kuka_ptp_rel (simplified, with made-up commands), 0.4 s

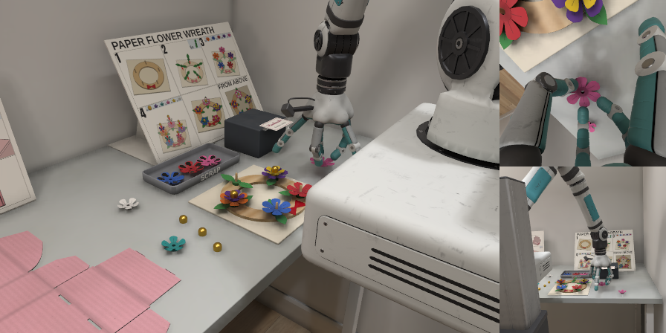R joints 41 34 120 0 26 43, 390 -292 45, 0 0 -100, 10 -100 0, 39, tips 0 -24 146, 101 -33 139, 17 24 146, -16 23 146, -100 -32 139. Torso joints 705. Base. Camera 16 496 442, 53 -72 -45, -80 -60 3

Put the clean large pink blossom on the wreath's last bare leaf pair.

PTP_REL {A1 -9.08, A2 -6.46, A3 2.04, A4 -0.09, A5 4.30, A6 3.37}
GRIP(23.4)
SET_index({index_x -1.7, index_y 0.6, index_z 1.1})
SET_little({little_x 1.1, little_y 0.4, little_z -0.1})
